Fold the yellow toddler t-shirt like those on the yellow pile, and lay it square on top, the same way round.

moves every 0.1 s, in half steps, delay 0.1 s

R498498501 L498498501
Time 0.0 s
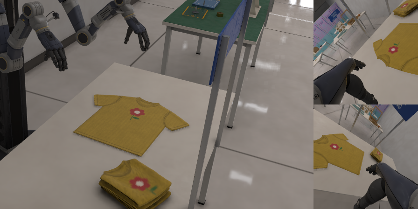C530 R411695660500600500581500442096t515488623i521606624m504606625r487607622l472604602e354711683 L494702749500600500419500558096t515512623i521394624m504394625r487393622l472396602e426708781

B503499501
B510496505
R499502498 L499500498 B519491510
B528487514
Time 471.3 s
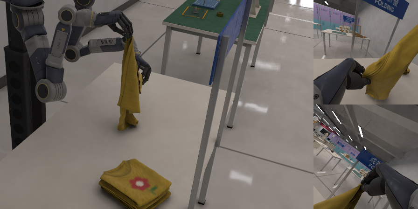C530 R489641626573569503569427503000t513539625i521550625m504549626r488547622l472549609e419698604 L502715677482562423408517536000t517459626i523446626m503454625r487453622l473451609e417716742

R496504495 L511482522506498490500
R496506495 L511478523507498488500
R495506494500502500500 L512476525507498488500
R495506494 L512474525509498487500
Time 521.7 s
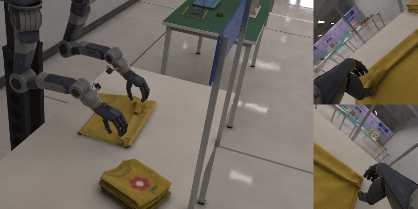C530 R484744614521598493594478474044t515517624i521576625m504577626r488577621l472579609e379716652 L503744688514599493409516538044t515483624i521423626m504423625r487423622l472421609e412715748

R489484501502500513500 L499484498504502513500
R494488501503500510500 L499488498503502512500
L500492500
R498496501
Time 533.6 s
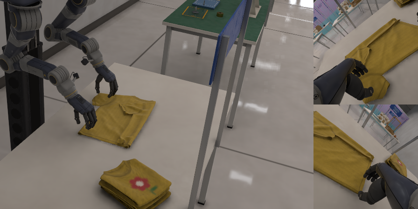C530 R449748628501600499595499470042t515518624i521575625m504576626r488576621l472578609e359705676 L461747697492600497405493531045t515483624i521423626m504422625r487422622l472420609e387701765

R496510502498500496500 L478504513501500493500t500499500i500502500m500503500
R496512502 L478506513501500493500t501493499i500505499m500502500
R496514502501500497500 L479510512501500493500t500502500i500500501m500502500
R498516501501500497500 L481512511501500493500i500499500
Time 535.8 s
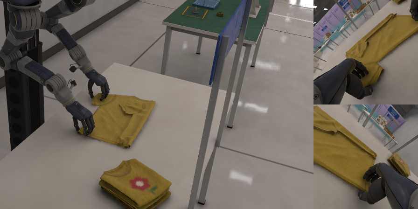C530 R448757628505600498595494470035t515519624i521569625m504569626r488570621l472572609e356703677 L454756702504600498405505531035t514480625i521430625m504430625r487430622l472427610e378690770

Rt500506499i500497499m500498499r500494500l500495500 Lt501490498i500504499m500502500r500506500l500507500
Rt501518496i500491498m500494498r500493500l500493500 Lt502483496i500508498m500504499
Rt502527492i499486496m500492497 Lt502476494i499511497m500506498
Rt502522494 Li499509498m500505499
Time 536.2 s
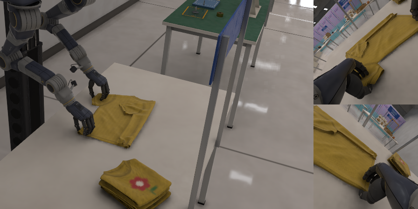C530 R449757628505600498595495470020t515529623i521563624m504565624r488564621l473566609e357703677 L454757702504600498405505531019t516469622i521436624m504433624r487436622l472434610e378690770

Rt501509498i500494499m500496500r500496500l500496500 Lt501493498i500504499m500503500r500502500l501502500
Rt500497502i500499501r500496500l500496500 Lt500503502i500501501r500503500l500503500
Rt499494503i500500501r500496500l500496500 Lt500506503i500499501r500504500l500504500
Rt499494503i500500501m500499501r500496500l500496500 Lt499507503i500499501m500500501
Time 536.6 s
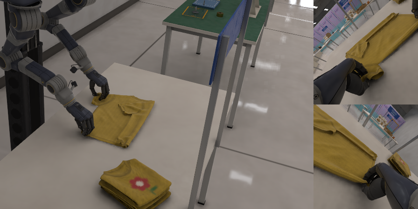C530 R449757628505600497595494470003t517540620i521557623m504560624r488559621l473561609e356703677 L455757702505600498405505531006t516460621i521440624m504437624r487438622l472436610e377690770

Rt499494502i500501501r500496500 Lt499506502m500501501r500503500l500503500
Rt500495502l500497500
Rm500499501r500497500l500498500 Lt500503501i500499501
Rt500497501 Lt500503501
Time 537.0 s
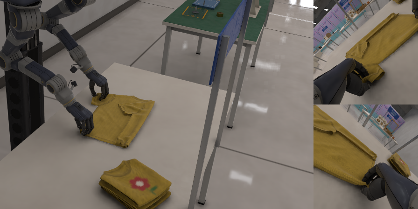C530 R449757628506600497595494470009t516534623i521558624m504559625r488555621l472557609e356703677 L455757702505600498405505531012t515466623i521440624m504438624r488442622l472440610e377690770

Rl500499500 Li500499501r500501500l500501500
Rt500499500i500499500m500499500l500499500 Lt500501500i501500500
R501504502t500508498i500495499m500496499 L500504500t501491498i500505499m500503500
R503504501t502519494i500490497m500494498 L502504499t502481493i500510496m500506498
R504502498t503526489i500486495m500492497r500499500l500499500 L504502498t503474489i499514495m500508497r500501500l501501500
R505502497t503522490i499487495m500493497r500498500l500498500 L504502498m500507498r500502500l501502500
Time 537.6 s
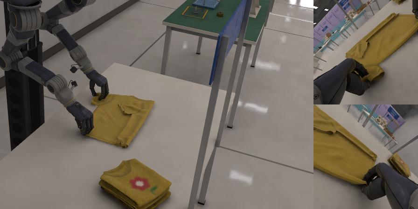C530 R450757628505600497595494470000t516540622i521554624m504555624r488554621l472556609e357703676 L455757702505600498405505531001t516459621i521443624m504442623r488443622l472441610e378690770

R506502499t503522490r500497500l500497500 L506502499t502481491i499512496
R504502500i498486495m501494498 L506502499t502481491r500502500l500502500
Rt503522490m501493498r500498500l500498500 Lt503480491i499514495m501505499l500502500
Rt504523490i500485494r500498500 Lr500502500
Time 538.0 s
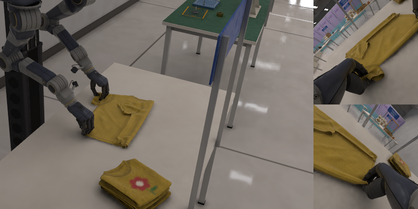C530 R450757628506600497595494470000t515540622i519554625m504553624r488551621l472553609e357704676 L456757701504600497405505531000t516458621i520443624m504445623r488445622l473443610e378691769

Rt504524489i501484493m500493497l500498500 Lt503479490i500515494m500505498l500502500
Rm500493497r500498500 Lm500506498r500502500
Rm500492497l501498500 Lt503478490
Rt503524489i495485494 Ll500501500
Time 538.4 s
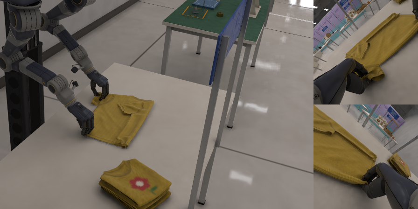C530 R451757628506600497595494470000t516541622i525552624m504552624r488549621l472551609e357704676 L456757701505600497405505531000t516457621i522443624m504446624r488447622l473445610e378691769

Rr500499500 Li498516494r500501500
Rl500499500 Lm500506497l500501500
Rt503525488i496484493m501492496r500499500 Lt502478489r500501500l500501500
Li498517493r500501500l500501500
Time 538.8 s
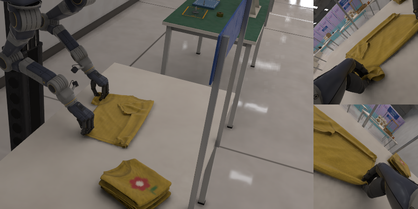C530 R451757628506600497595494470000t515541623i522553625m504552625r488548621l473550609e357704676 L456757701505600497405505531000t516457622i522443625m504446624r488448622l472446610e378691769

hold
Ri500483492
hold
Rm500491496
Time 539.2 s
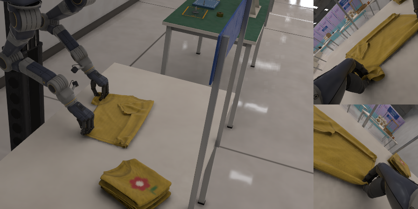C530 R451757628506600497595494470000t515541623i523552625m504552625r488547621l472549609e357704676 L456757701505600497405505531000t516457622i522443625m504446624r488449622l472447610e378691769

R500504500i494485494
Ri493487494
Rt504526488m501491496
Ri496485493
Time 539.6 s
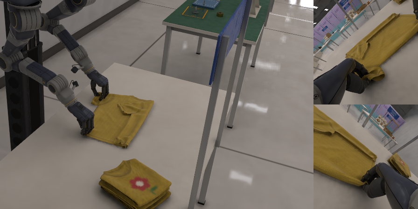C530 R451757628506600497595494470000t514541623i524551625m503552625r488547621l472549609e357704676 L456757701505600497405505531000t516457622i522443625m504446624r488449622l472447610e378691769

hold
Rt504526487m502490496
Ri495484493
hold
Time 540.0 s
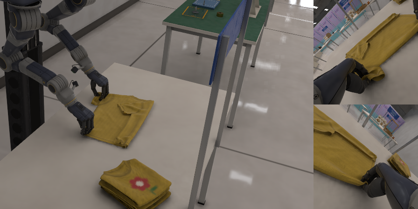C530 R451757628506600497595494470000t514541623i523551625m505552625r488547621l472549609e357704676 L456757701505600497405505531000t516457622i522443625m504446624r488449622l472447610e378691769

hold
Rt505527487i499482492
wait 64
L500502500
R500502500 L500498500
R500498500 L503492501
